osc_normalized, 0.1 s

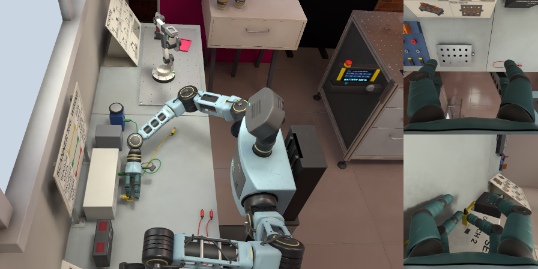R 512 -28 56, 2 89 -46, 1 46 89, 61, tips 19 -39 131, 19 38 131, -19 -1 123, -19 -22 133. L 397 427 387, 0 0 -100, 0 -100 0, 112, tips 19 66 131, 19 -66 131, -19 -66 131, -19 66 131. Base. Camera 390 742 1358, -11 -64 -76, -99 6 9

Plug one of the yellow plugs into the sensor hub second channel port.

[0.013, 0.002, 0.002, 0.000, 0.000, 0.000, -0.08, 0.000, 0.000, 0.000, 0.000, 0.000, 0.000, 0.000, 0.000, 0.000, 0.000, 0.000, 0.000, 0.000, 0.000, 0.000, 0.000, 0.000, 0.000, -1.00, 0.000, 0.000, 0.000, 0.000, 0.000, 0.000, 0.000, 0.000, 0.000, 0.000, 0.000, 0.000, 0.000, 0.000, 0.000]
